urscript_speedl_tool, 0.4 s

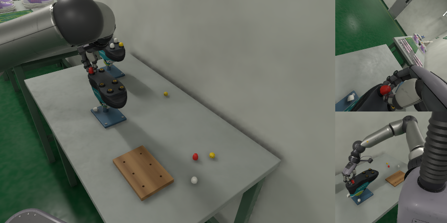R -261 435 812, 0 100 1, -71 0 71, 10, tips 6 28 103, 21 50 106, 5 50 105, -8 34 54. Base. Camera 619, 1 61 80, 100 -2 0

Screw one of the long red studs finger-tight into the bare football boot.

speedl(in_tool([-0.006, -0.108, -0.076, 0.00, 0.00, -0.52]), a=5)
rq_move(165)
set_thumb([0.000, -0.014, -0.001])
set_index([-0.003, 0.016, -0.002])
set_middle([0.001, 0.014, -0.002])
set_ring([0.000, 0.000, 0.000])
set_base([0.000, 0.000, 0.000])
